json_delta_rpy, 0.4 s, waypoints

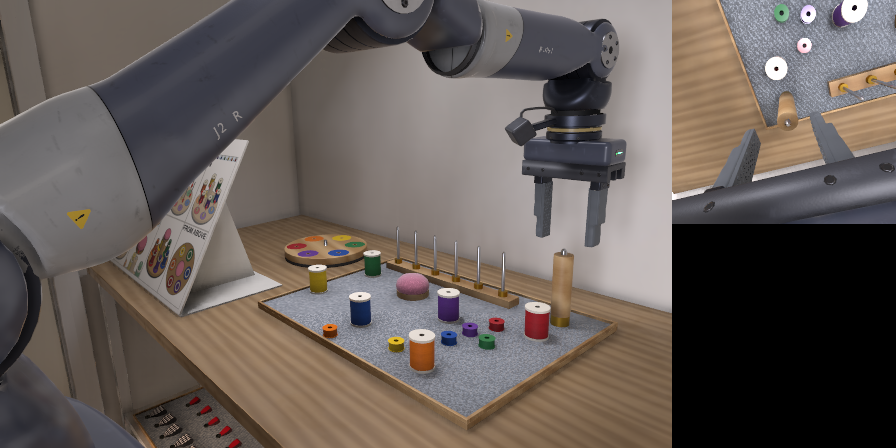R 704 -127 141, 0 0 -100, 16 99 0, 56. Base. Camera 29 -350 333, 70 67 -25, 68 -74 -5

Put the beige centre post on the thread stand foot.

{"arm": {"position": {"x": 5.4, "y": 1.0, "z": -4.3}, "rotation": {"roll": 0.0, "pitch": -0.2, "yaw": 0.0}}}
